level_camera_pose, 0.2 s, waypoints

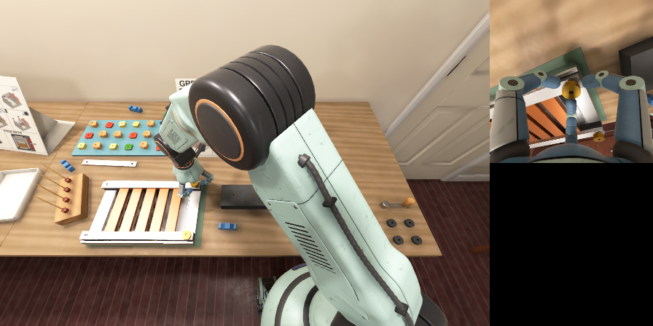R -178 651 324, 0 100 0, 58 0 -81, 37, tips 0 -26 133, 23 13 133, -23 13 132. Base. Head 0 57. Camera 696, 0 84 54, 100 0 0
R456663331500600500558500419037t500500500i500500500m500500500 B500500500 E500500

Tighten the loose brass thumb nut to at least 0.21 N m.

Rm501499500
